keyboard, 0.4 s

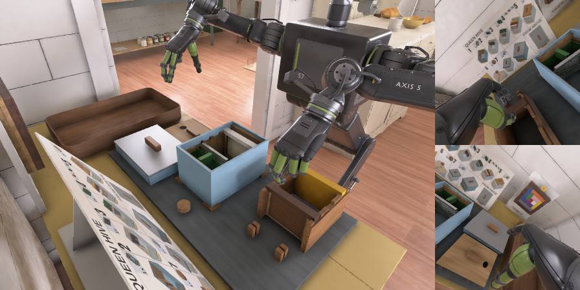R -104 310 831, 0 100 0, -75 0 -66, 96, tips 15 -12 123, 23 106 124, 6 106 125, -10 40 66, -21 39 60. L 151 391 453, 1 100 1, 77 -1 64, 24, tips 15 -27 125, 23 -66 126, 7 -66 126, -10 -40 65, -22 -39 59. Base. Camera 549, 0 57 82, 100 0 0

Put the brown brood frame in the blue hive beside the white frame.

L> d12 f21 s29 k1
